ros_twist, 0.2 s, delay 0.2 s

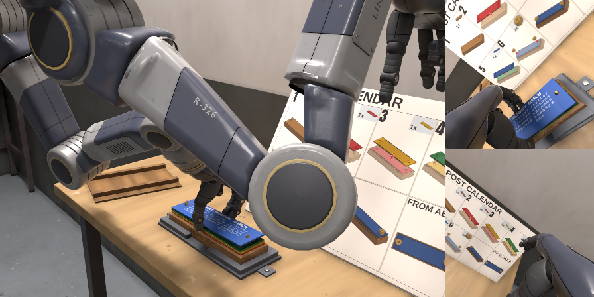R 411 -427 323, 0 0 -100, 100 0 0, 96, tips 15 -12 123, 24 105 124, 6 106 125, -10 40 66, -22 39 60. L 326 -132 48, -2 19 -98, -100 -2 2, 54, tips 15 -9 125, 24 -77 125, 6 -78 125, -10 -41 62, -21 -40 56. Base. Camera -132 -714 441, 60 73 -33, 77 -63 -1

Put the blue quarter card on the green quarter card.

right_twist: {linear: {x: 0.000, y: 0.000, z: 0.000}, angular: {x: 0.00, y: 0.00, z: 0.00}}
right_gripper: {position: 0.096}
right_thumb: {thumb_x: 0.000, thumb_y: 0.000, thumb_z: 0.000}
right_index: {index_x: 0.000, index_y: 0.000, index_z: 0.000}
right_middle: {middle_x: 0.000, middle_y: 0.000, middle_z: 0.000}
right_ring: {ring_x: 0.000, ring_y: 0.000, ring_z: 0.000}
right_little: {little_x: 0.000, little_y: 0.000, little_z: 0.000}
left_twist: {linear: {x: 0.035, y: 0.041, z: 0.088}, angular: {x: -0.01, y: -0.02, z: 0.07}}
left_gripper: {position: 0.071}
left_thumb: {thumb_x: 0.000, thumb_y: 0.013, thumb_z: 0.000}
left_index: {index_x: 0.001, index_y: -0.039, index_z: 0.000}
left_middle: {middle_x: 0.000, middle_y: -0.033, middle_z: 0.000}
left_ring: {ring_x: 0.001, ring_y: 0.001, ring_z: 0.008}
left_little: {little_x: 0.000, little_y: 0.000, little_z: 0.006}
cmd_vel: {linear: {x: 0.000, y: 0.000}, angular: {z: 0.00}}
